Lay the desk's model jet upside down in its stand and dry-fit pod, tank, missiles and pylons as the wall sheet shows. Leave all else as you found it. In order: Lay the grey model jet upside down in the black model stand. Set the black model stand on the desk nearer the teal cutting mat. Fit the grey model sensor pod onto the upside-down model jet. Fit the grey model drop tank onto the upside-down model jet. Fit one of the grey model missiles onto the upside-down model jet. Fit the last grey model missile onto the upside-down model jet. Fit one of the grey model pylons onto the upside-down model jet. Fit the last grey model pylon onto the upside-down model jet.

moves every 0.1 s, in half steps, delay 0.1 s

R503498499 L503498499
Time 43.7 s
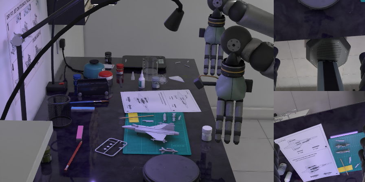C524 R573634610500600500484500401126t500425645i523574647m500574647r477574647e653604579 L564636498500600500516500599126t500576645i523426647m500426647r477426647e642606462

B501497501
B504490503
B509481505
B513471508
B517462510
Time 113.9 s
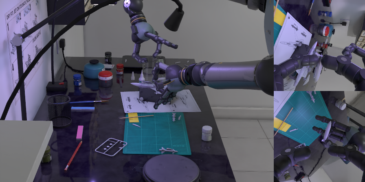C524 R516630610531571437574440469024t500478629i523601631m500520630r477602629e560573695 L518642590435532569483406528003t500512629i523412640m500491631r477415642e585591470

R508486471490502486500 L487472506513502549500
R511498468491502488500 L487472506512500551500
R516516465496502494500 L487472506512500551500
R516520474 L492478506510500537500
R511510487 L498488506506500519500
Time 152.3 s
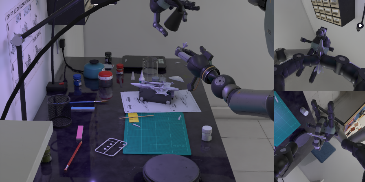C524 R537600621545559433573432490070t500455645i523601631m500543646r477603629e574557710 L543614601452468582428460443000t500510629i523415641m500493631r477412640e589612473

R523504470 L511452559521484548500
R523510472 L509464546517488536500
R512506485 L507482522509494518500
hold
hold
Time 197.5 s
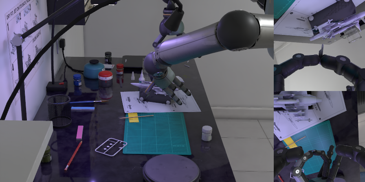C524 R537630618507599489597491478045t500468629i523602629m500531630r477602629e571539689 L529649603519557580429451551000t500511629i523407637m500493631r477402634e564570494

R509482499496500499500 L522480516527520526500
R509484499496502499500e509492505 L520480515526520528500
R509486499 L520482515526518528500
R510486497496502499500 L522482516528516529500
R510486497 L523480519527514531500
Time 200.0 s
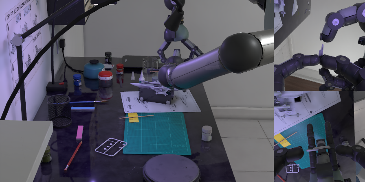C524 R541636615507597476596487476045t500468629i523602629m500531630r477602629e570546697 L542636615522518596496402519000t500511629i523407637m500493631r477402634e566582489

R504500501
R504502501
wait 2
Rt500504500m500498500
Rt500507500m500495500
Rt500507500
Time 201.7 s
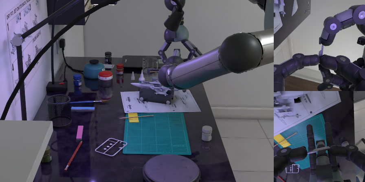C524 R541637615507597476596487476030t500474628i523598633m500522630r477597634e570546697 L542636615522518596496402519000t500511629i523407637m500493631r477402634e566582489

Ri500496503m500498500 Lm500502499
Lm500501500
Rt500501500m500498500 Lt500501500m500499500
Ri500498501m500497500
Rt500502500 Lt500502500m500499500
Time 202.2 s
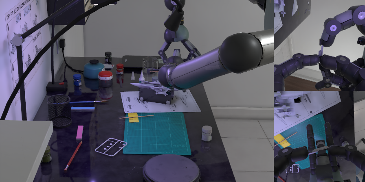C524 R541637615507597476596487476027t500475628i523594636m500520630r477595635e570546697 L542636615522518596496402519001t500511629i523407637m500493631r477402634e566582489

Lt500504500i500497498m500495500r500498498
Ri500510492m500500501r500507494 Lt500507500i500494495m500492500r500497497
Rt500504501m500497501 Lt500507500i500493494m500491500r500496496
Rt500505500m500496500 Li500494495m500494500r500496496
Rt500505500m500495500
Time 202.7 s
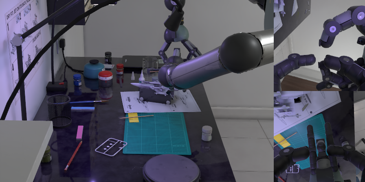C524 R541637615507597476596487476022t500478629i523600631m500517631r477600632e570546697 L542636615522518596496402519016t500518629i523401632m500484631r477403634e566582489

Rt500505500m500495500r500502498
Rm500495500 Li500499499
Rt500504500m500495500 Lr500496497
Rt500504500m500495500 Lt500500501
Rt500504500m500494500
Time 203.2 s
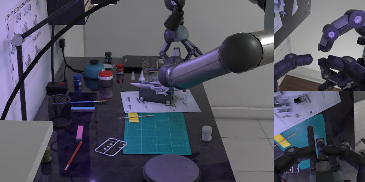C524 R541637615507597476596487476010t500484629i523602629m500511631r477600631e570546697 L542636615522518596496402519020t500520629i523398629m500483631r477402634e566582489

Rt500504499m500494499 Lr500496496
Rt500504500 Lt500499500
Rt500498505i500498502m500500502r500500499 Lr500496497
Rt500482514i500490508m500521515r500496503 Lr500498498
Rt500456518i500480514m500545519r500487509 Lr500496497
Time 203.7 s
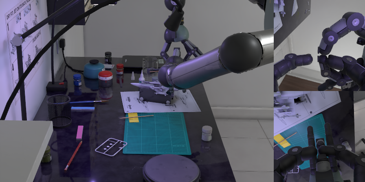C524 R541637615507597476596487476004t500486632i523601630m500508633r477598633e570546697 L542636615522518596496402519020t500520629i523398629m500483631r477399631e566582489

Rt500443511i500478514m500553514r500482511 Lr500498498
Rt500453503i500482510m500541502r500486508 Lr500499499
Ri500489505m500523496
Rt500488496i500494502m500515495r500499499 Lr500498498
Rt500495498r500502498
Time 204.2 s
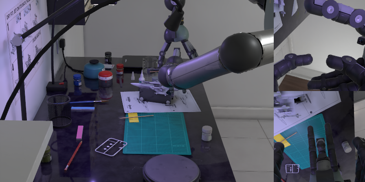C524 R541637615507597476596487476122t500427646i523576646m500566649r477574648e570546697 L542636615522518596496402519019t500519629i523398629m500483631r477399631e566582489

Rt500499499i500498500m500502499r500500498 L503498499
R494504504501490503500t500503499i500495500m500495499r500497497 L498494480
R486508510502476507500t500507500i500492500m500491500r500493498 L494490458
R483510513504470508500t500510500i500491500m500490500r500492498 L493490453491496488500
R484512516504470508500t500510500i500490500m500490500r500492499 L497494465481492474500
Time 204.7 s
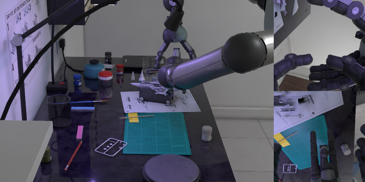C524 R539638616507597477599490488117t500430645i523567647m500565647r477566647e570546696 L540635609521518596495402520019t500519629i523398629m500483631r477399631e570580485

R485512518503470510500t500509499i500490500m500490500r500491499 L501500484471488460500
R483514517503470510500t500507499i500489500m500489500r500490500 L503504497464484451500
R481514517504470508500t500506499i500490500m500495500r500490500 L502506501461480448500
R481514517504470508500t500507500i500495500m500496500r500495500 L504506501461478448500e492464516
R484510516502470507500t500508500i500497500m500498500r500496500 L504508501460474450500
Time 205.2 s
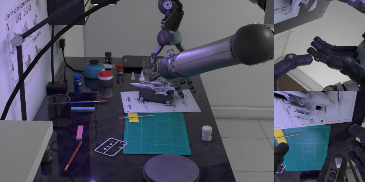C524 R533642621506598483599497516092t500442645i523552647m500552647r477552647e569545693 L540637605519538590452423543019t500519629i523398629m500483631r477399631e571572484

R484510516502470507500t500499500i500498500m500497500r500499500 L506508502460470450500
R483510517504470508500t500498500i500499500m500499500 L507506505462466451500
R481512517504470508500t500501500i500499500r500499500e496492482 L502504505463464455500
R480512514504470506500r500500499 L503508503460462456500
R482512515504470506500t500505500i500498500m500498500r500498500 L506506502460460456500
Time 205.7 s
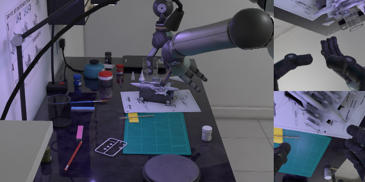C524 R528646625504599487590502544088t500445645i523550647m500550647r477550647e568544690 L541639606516561578413471540019t500519629i523398629m500483631r477399631e569564489

R482510515504470506500t500502500i500499500m500499500r500499500 L506508502463458460500e486468535
R480508516504470506500t500502500i500501500m500501500r500500501e492506487 L505506504464454462500e484470539
R480508516502470505500t500502500i500501500m500501500e488516492 L505508504464450464500
R480510516503470503500e487518494 L503508503464450469500
R481510519505470504500e488516492 L505508504466448471500
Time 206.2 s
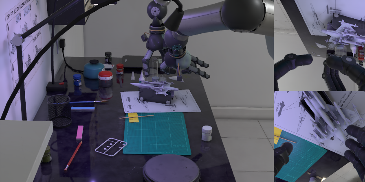C524 R522649630503600491573504568084t500448645i523550647m500549647r477550647e566546687 L542642606512579559401515501019t500519629i523398629m500483631r477399631e565556499

R483512517504470506500e489516494 L505508504467446474500
R483510517504468506500e490514492 L505508504467444474500
R483508517505468504500r500500499e491512490 L503506503467442478500
R481510517506470502500e488518492 L506508502468440482500
R482512515506470502500e489516490 L508508503469438485500
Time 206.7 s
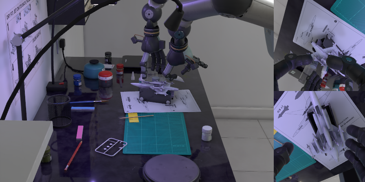C524 R516652635501600496549502587083t500449645i523550647m500549647r477549647e563549686 L542645606507592538421528445019t500519629i523398629m500483631r477399631e561551513

R482510515505470504500 L508508503469438487500
R482510515505470504500 L506508502470438489500
R488506511504480501500e492512493 L506508502471436492500
R496502505500492500500 L508510503472438495500
L506506502482458498500
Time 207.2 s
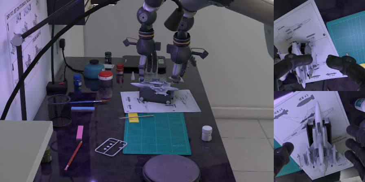C524 R512655638500600500527500596083t500449645i523550647m500549647r477550646e562551685 L543648606502599513471513405019t500519629i523398629m500483631r477399631e558549531

L504502501493484502500
hold
hold
hold
R503498499
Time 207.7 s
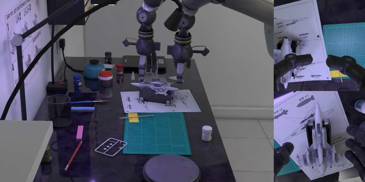C524 R512655638500600500527500596083t500449645i523550647m500549647r477550646e562551685 L543649606501600507483507402019t500519629i523398629m500483631r477399631e558549533

hold
R503498497
hold
R503498497
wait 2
R506514500r500499500
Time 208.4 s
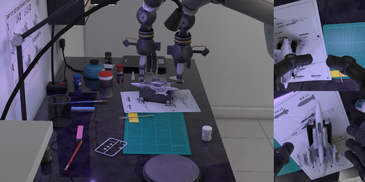C524 R512655638500600500527500596083t500449645i523550647m500549647r477550646e562551685 L543649606501600507483507402019t500519629i523398629m500483631r477399631e558549533

R509528499t500503500i500498500m500498500r500498500
R509536499502502501500t500501500i500499500
R507536498t500503500i500499500r500498500
R506532496499500502500i500499500r500498500
R503526497t500501500r500500501e492526499
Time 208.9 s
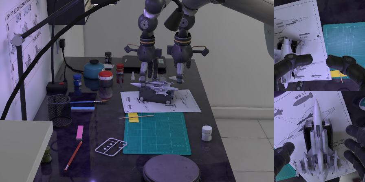C524 R513663638500600500528500596080t500451645i523549647m500548647r477548646e560556685 L543649606501600507483507402019t500519629i523398629m500483631r477399631e558549533

R503522499t500499500e491530501 Le501496503
R503522499t500499500r500501500e491530501
R502524501
R502524501
R503512499
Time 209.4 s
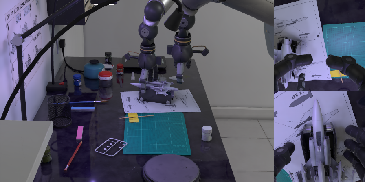C524 R513671638500600500528500596080t500451645i523548647m500548647r477548647e559563686 L543649606501600507483507402019t500519629i523398629m500483631r477399631e558548534

hold
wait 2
Rt500501500i500498500m500498500r500498500
Rt500505500i500495500m500495500r500495500
Ri500495500m500495500r500495500
Ri500495500m500495500r500495500
